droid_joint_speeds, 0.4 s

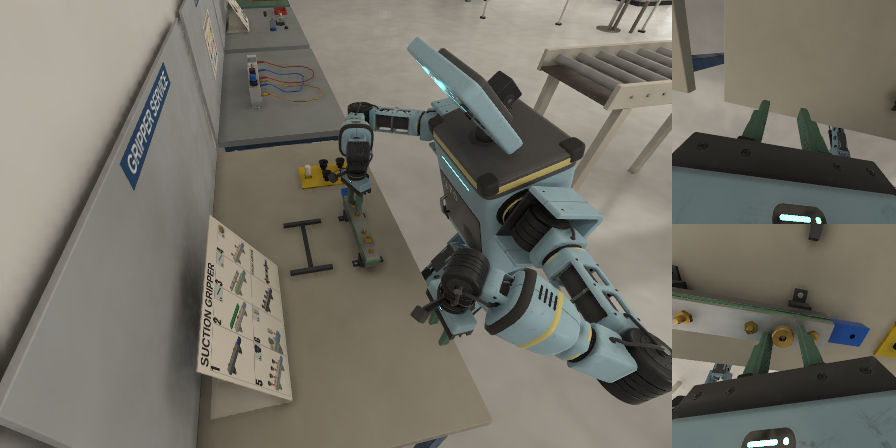R joints 102 43 -79 123 -94 97 -124, 398 -164 94, 0 0 -100, 39 -92 0, 35. L joints 123 84 -84 126 101 -103 -134, 350 395 189, 0 0 -100, 4 -100 0, 40. Torso joints 449. Base. Camera 655 698 877, -15 -69 -70, -98 21 1

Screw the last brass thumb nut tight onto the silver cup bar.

[0.00, 0.00, 0.00, 0.00, 0.00, 0.00, -0.83, 1.00, 0.00, 0.00, 0.00, 0.00, 0.00, 0.00, 0.00, 0.64, 0.000, 0.000, 0.000, 0.000]
